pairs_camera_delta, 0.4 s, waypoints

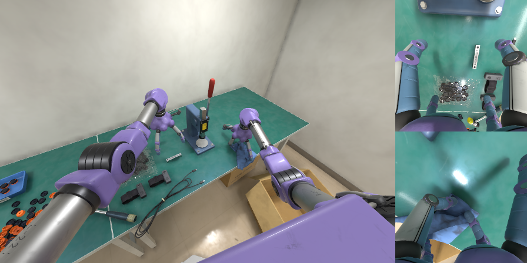R 265 87 1016, -6 64 77, 86 -35 36, 32, tips 0 -27 179, 146 0 158, 0 25 179, -144 0 159. L -193 39 879, 0 72 69, 98 13 -14, 195, tips 0 110 179, 110 0 179, 0 -110 179, -110 0 179. Camera 784, 0 -72 -69

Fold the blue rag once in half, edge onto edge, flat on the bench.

R: position x=+24 y=+33 z=-29 rotation rx=-3.6 ry=+2.6 rz=+0.2 grip=+5 thumb thumb_x=+0 thumb_y=-2 thumb_z=+2 index index_x=+1 index_y=+0 index_z=+0 middle middle_x=-1 middle_y=+2 middle_z=+0 ring ring_x=-1 ring_y=+0 ring_z=-1 | L: position x=+0 y=+0 z=+0
